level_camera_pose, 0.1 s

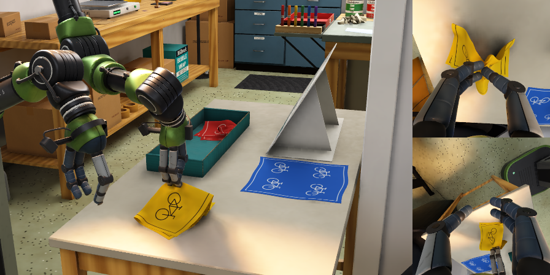R -224 455 981, 0 100 0, -74 0 67, 31, tips 0 -25 145, 12 23 147, -12 24 147. L -78 530 1207, -2 100 -3, 38 3 92, 0, tips 0 8 145, 12 -4 146, -12 -5 146. Base. Camera 621, 0 34 94, 100 1 0
R444614495500600500426500567031t500500500i500500500m500500500 L481633552498600497538503592000t500500500i500500500m500500500 B500500500

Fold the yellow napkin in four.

R444612495500600500426500567032 L480630552t500495498i500504498m500503499
